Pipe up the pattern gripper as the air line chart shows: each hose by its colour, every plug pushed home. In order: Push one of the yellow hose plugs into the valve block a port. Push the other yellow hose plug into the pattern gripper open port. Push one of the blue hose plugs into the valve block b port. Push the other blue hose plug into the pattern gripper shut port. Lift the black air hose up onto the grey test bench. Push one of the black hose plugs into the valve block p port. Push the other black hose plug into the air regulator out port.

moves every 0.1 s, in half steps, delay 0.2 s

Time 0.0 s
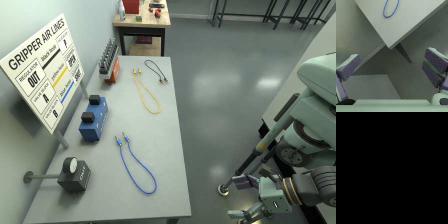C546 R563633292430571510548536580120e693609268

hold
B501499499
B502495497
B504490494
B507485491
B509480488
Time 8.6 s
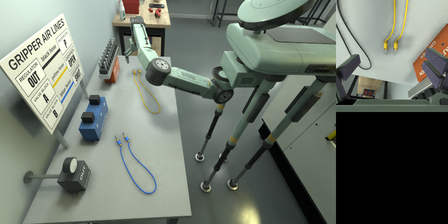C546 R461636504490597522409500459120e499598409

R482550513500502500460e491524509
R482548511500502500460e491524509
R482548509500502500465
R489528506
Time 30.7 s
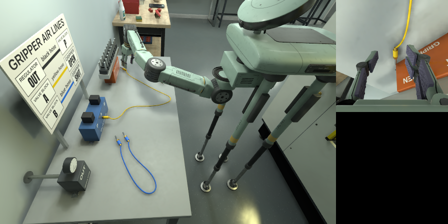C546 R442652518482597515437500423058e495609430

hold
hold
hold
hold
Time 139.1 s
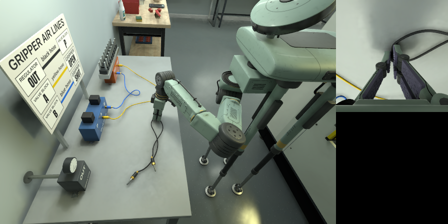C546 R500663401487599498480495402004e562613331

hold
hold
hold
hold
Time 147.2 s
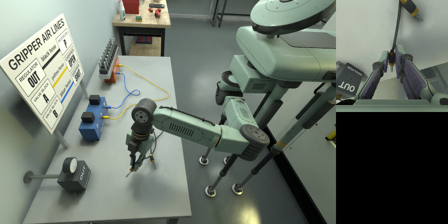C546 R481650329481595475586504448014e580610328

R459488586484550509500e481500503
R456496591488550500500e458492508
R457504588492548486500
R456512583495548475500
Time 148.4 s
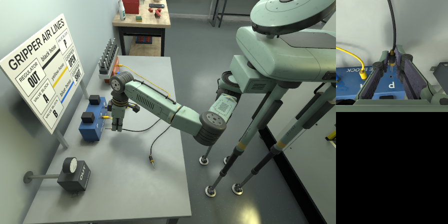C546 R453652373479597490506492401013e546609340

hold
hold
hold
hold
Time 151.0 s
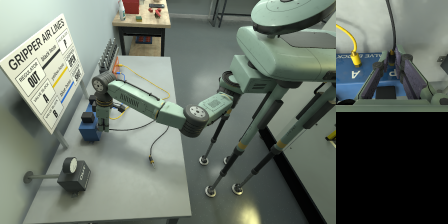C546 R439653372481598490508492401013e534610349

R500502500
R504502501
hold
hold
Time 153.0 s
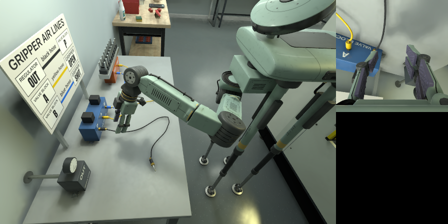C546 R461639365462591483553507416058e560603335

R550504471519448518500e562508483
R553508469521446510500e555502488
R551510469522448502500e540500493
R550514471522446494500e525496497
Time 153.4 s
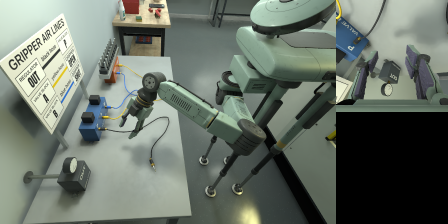C546 R472639359455587479579527444058e575606330

R548516472521446488500e512488502
R544518474518446481500
R542520473513448474500
R539522477509448471500
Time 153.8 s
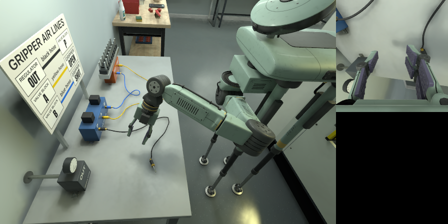C546 R482642352469592477595528484058e582605329

R534524480508450471500
R530524481503454474500e471484511
R523524484500462478500e471486511
R514522488499476486500e483496505
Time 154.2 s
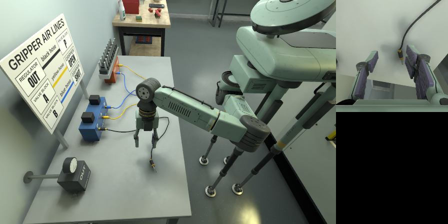C546 R491647347497597478597508523058e577602331

R507520493499488494500e494502501
R505512495500494498500
hold
R500500500
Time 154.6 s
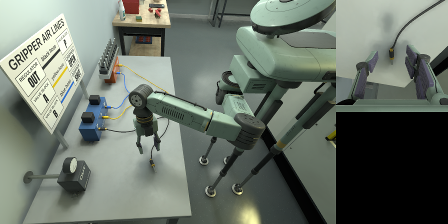C546 R494651345510597478592499539058e573600332

hold
R500502498500500500486
R501510492
R503516486500498500500
R505518483
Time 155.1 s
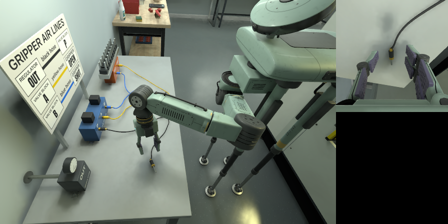C546 R494652345510597478592499539053e574601332

R505516483500498500500
R503518484500498500500
R503520484
R504526489
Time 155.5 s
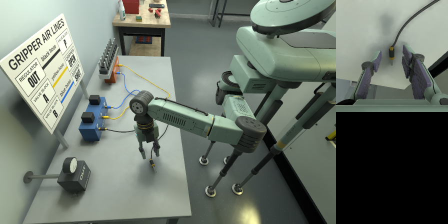C546 R495656341511597478591499541044e575603331

R503526493
R503524494
R503522494
R503514496
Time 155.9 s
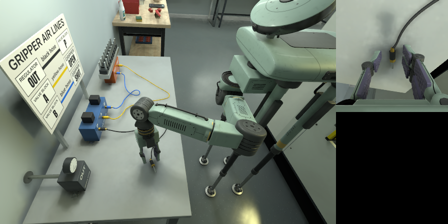C546 R495661339511597478591499541044e576606330

R500508498
hold
hold
R500502500500498500460
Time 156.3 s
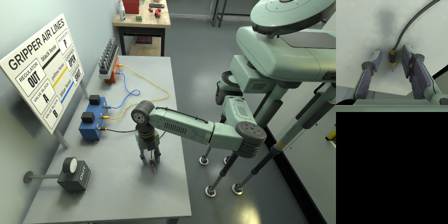C546 R496664338511597478591499541044e577608329

R500502500500498500460
R500502500500500500460
R498502500498500500460
Re500492502
R498502500500500502500
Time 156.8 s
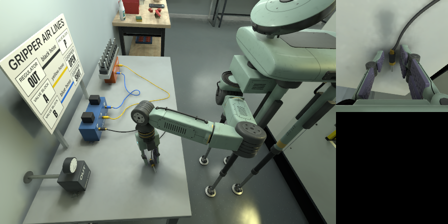C546 R496664338511597479591499542029e577608329

hold
hold
hold
hold
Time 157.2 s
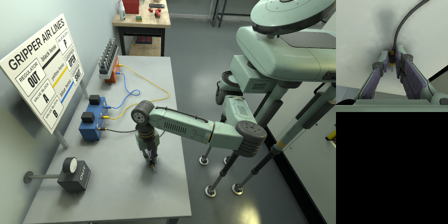C546 R496664338511597478591500542014e577607329

hold
hold
R498482500
R496462497500502500500
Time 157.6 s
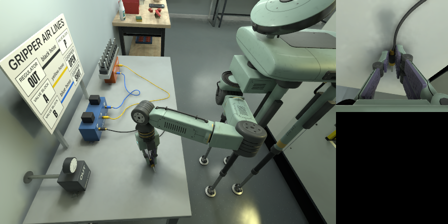C546 R496664338510597478591500542014e577607329

R491446494499514506500
R483442491498526512500
R478446486496538520500e531488500
R475456483493548525500e548498495
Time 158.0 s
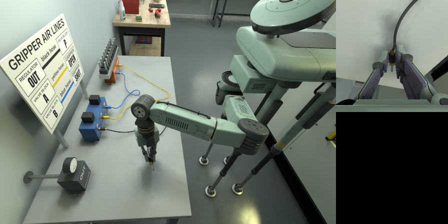C546 R494655337506597477594503535014e577604330

R473464481487554526500
R471472480483554523500
R469478480481554517500
R467484480477554512500e521514496
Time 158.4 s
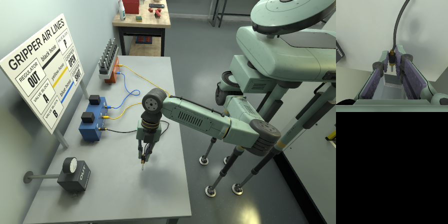C546 R489646333480594473598520499013e586604329

R465488479475554505500e511508498
R466492477474554497500e500506498
R464498477476554489500e486502499
R464502477477552481500e471494503
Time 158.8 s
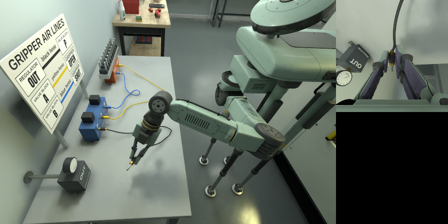C546 R481642329463587469587522457013e591608328

R465506479478552476500
R465510481483552472500
R463514481485550471500
R461518480489550470500
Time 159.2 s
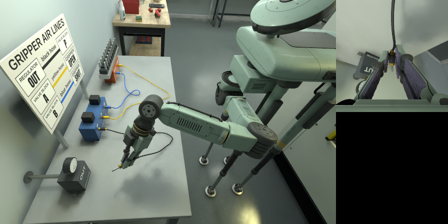C546 R474643324464588470564501424013e585607328

R459520482491552470500e434498514
R454526483493552472500e434502516
R456526486494546480500
R458528488496538487500
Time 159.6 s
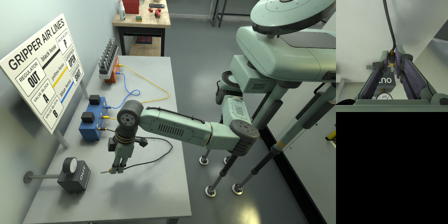C546 R465647320474594476529484406013e571607330

R463524491497522493500
R470518496
R484508499
hold
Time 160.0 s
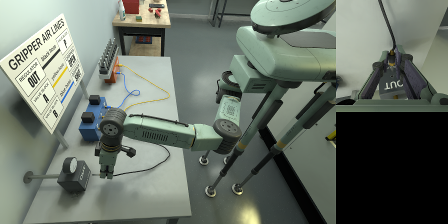C546 R456653317478595480505480402013e559610333

hold
R502500500
R500500500
R492500499500496500500
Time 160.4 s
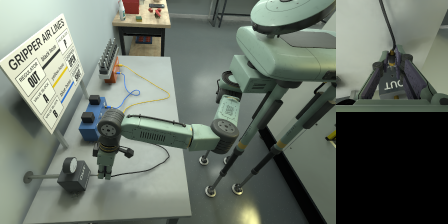C546 R455653317477595479505480402013e557611334

R482498499500492502500
R480500500
R484500499
R484500499
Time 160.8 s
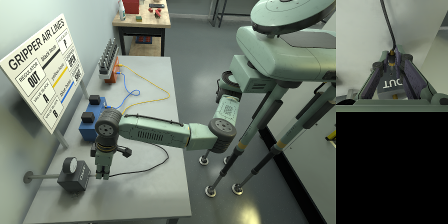C546 R452653317478595479509480402013e555611335

R482500499
R478500500
R476500498e477494514
R474500499
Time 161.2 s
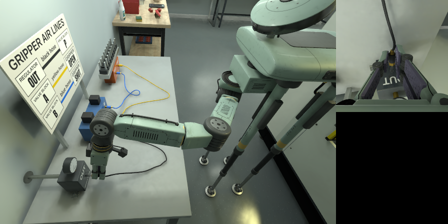C546 R448653317477595479509480402013e551612336

R470500498
R470500498
R465502500
R471502501
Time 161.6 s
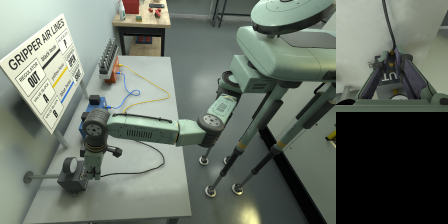C546 R445653317479596479508480402013e546611340

hold
R486502499
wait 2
R492502500
R496502501
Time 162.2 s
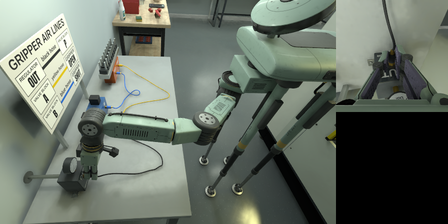C546 R442653316480596479509480402013e542611342

R500502502
R502502500
R504502501
hold
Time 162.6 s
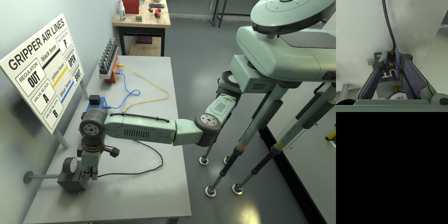C546 R442653317478595478509479403013e544611341

hold
R502500500500500498526
hold
R502500500
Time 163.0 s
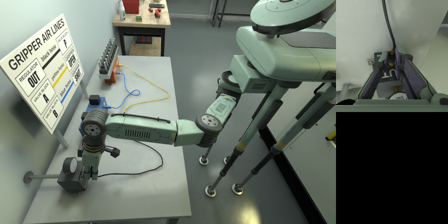C546 R442653317477595478509480403014e545612340

hold
hold
hold
R502492502500500500520
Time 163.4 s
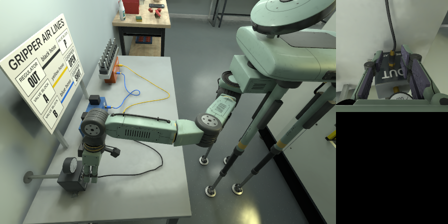C546 R443653317478595478509480403040e545612340

R507480505
R515464507
R525450507e523470496
R537440507499500506500e550466485
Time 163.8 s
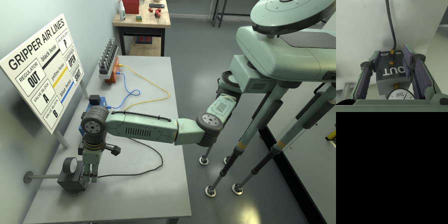C546 R444650317478595478509480403051e545611340

R550436505493502515500e579472470
R559438501490502519500e596474467
R565444500490500519500e597476472
R565450498493500513500e587480480
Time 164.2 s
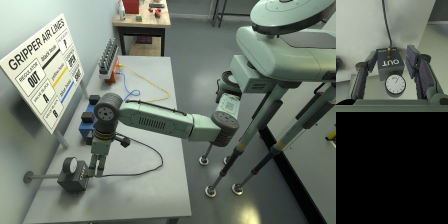C546 R453637319471592475510477403060e556604337

R560460497497500507500e567484488
R547470497497500504500
R533482498498500502500
R519490497498500502500
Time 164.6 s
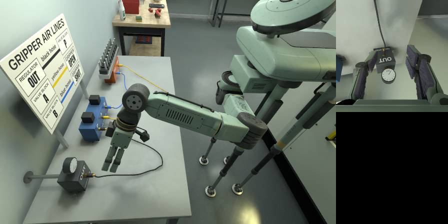C546 R466627318462588470512473405059e574600332

R508496500
hold
hold
hold
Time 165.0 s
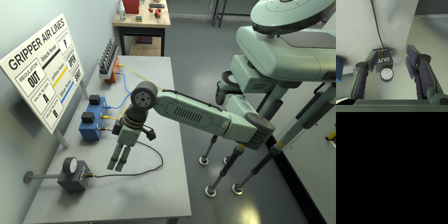C546 R470625318461587469513471405060e580599331

hold
hold
hold
hold
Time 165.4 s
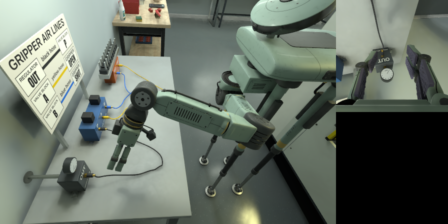C546 R470625318462587469513471405059e579599331

hold
hold
hold
hold
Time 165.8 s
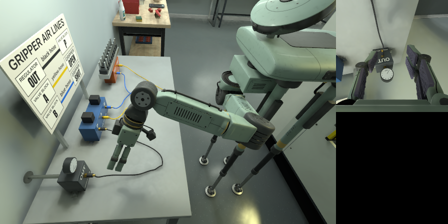C546 R470626318462587469513471405059e579599331

done
